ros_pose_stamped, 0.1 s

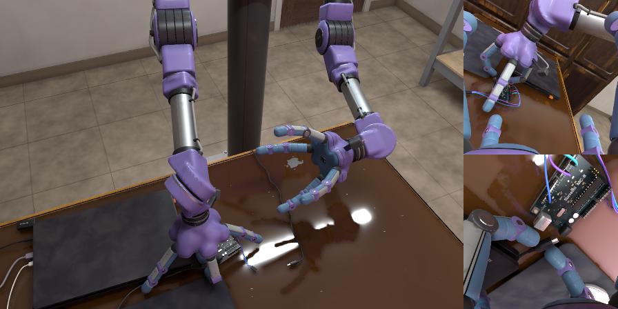R 793 -287 1, 15 5 -99, 96 24 15, 18, tips 0 -16 161, 146 0 158, 0 21 163, -146 0 157. L 689 -81 187, 19 -98 0, -26 -5 97, 195, tips 0 110 179, 110 0 179, 0 -110 179, -110 0 179. Camera 1271 -327 904, -67 14 -73, 20 98 1
right_pose: {position: {x: 0.7927, y: -0.2872, z: 0.0014}, orientation: {x: 0.612, y: 0.787, z: 0.066, w: 0.041}}
right_gripper: {position: 0.0176}
right_thumb: {thumb_x: 0.0000, thumb_y: -0.0158, thumb_z: 0.1613}
right_index: {index_x: 0.1456, index_y: 0.0000, index_z: 0.1576}
right_middle: {middle_x: 0.0002, middle_y: 0.0214, middle_z: 0.1628}
right_ring: {ring_x: -0.1462, ring_y: 0.0000, ring_z: 0.1574}
left_pose: {position: {x: 0.6889, y: -0.0811, z: 0.1867}, orientation: {x: 0.707, y: -0.026, z: 0.159, w: 0.688}}
left_gripper: {position: 0.1954}
left_thumb: {thumb_x: 0.0000, thumb_y: 0.1098, thumb_z: 0.1788}
left_index: {index_x: 0.1098, index_y: 0.0000, index_z: 0.1788}
left_middle: {middle_x: 0.0000, middle_y: -0.1098, middle_z: 0.1788}
left_ring: {ring_x: -0.1098, ring_y: 0.0000, ring_z: 0.1788}

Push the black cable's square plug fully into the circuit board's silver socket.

right_pose: {position: {x: 0.7920, y: -0.2870, z: -0.0007}, orientation: {x: 0.612, y: 0.787, z: 0.066, w: 0.041}}
right_gripper: {position: 0.0148}
right_thumb: {thumb_x: 0.0000, thumb_y: -0.0127, thumb_z: 0.1624}
right_index: {index_x: 0.1459, index_y: 0.0000, index_z: 0.1573}
right_middle: {middle_x: 0.0001, middle_y: 0.0217, middle_z: 0.1632}
right_ring: {ring_x: -0.1467, ring_y: 0.0000, ring_z: 0.1571}
left_pose: {position: {x: 0.6892, y: -0.0812, z: 0.1865}, orientation: {x: 0.707, y: -0.026, z: 0.159, w: 0.688}}
